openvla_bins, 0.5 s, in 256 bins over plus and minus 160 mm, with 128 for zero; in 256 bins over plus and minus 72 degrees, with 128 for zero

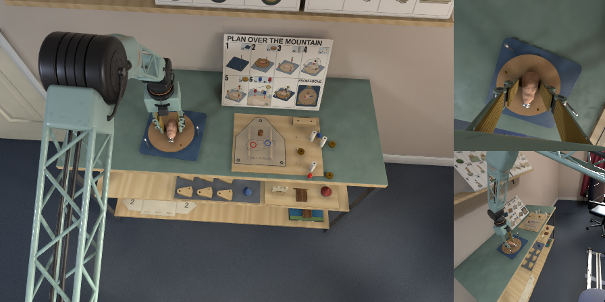R -227 -100 1353, -1 46 89, 100 -5 4, 62. Base. Camera 2021, 1 -46 -89

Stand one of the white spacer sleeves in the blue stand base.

144 107 87 128 128 128 90 128 128 128
